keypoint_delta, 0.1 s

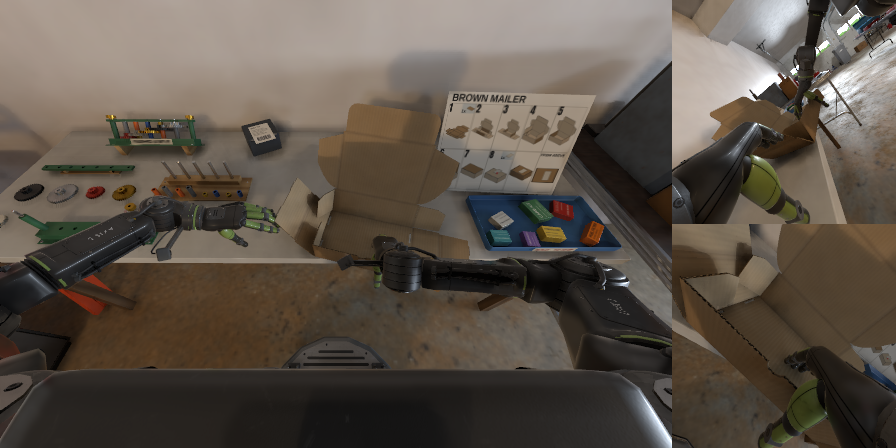R 112 576 271, 0 100 0, 9 0 100, 96, tips 15 -13 123, 21 105 124, 4 107 125, -13 107 122, -28 103 103. L -204 519 324, 53 84 6, -84 54 -10, 96, tips 15 12 123, 21 -104 125, 4 -107 125, -12 -107 121, -28 -105 102. Base. Head 0 55. Camera 1298, 0 82 57, 100 0 0

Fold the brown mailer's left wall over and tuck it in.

R501509500500495497499505482t500500500i500500500m500487502r500500500l500501499 L490513520488500496494509482i500497499m500500500r500499500l500500500 B500500500 E500500
